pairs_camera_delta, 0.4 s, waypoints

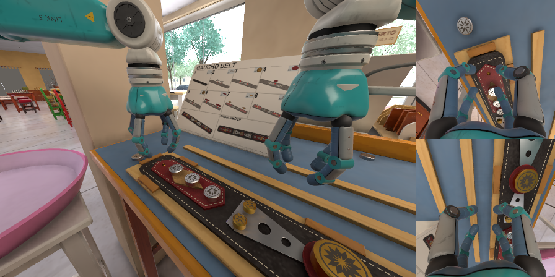R 136 39 206, 0 92 38, -100 3 -8, 40, tips 0 -27 123, 27 0 123, 0 27 123, -27 0 123. L -115 17 310, 0 92 38, 21 -37 90, 49, tips 0 31 123, 31 0 123, 0 -31 123, -31 0 123. Base. Camera 1058, 0 -92 -38

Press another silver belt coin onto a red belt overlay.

R: position x=+0 y=+0 z=+0 grip=+1 thumb thumb_x=+0 thumb_y=+0 thumb_z=+1 index index_x=+0 index_y=+0 index_z=+0 middle middle_x=+0 middle_y=+1 middle_z=+0 ring ring_x=+0 ring_y=+0 ring_z=+0 | L: position x=-68 y=-16 z=+46 rotation rx=+0.1 ry=+22.8 rz=+9.3 grip=+1 thumb thumb_x=+0 thumb_y=+1 thumb_z=+0 index index_x=+1 index_y=+0 index_z=+0 middle middle_x=+0 middle_y=-1 middle_z=+0 ring ring_x=+0 ring_y=+0 ring_z=+0 | base forward=+0 left=+0 turn_left=+0.0
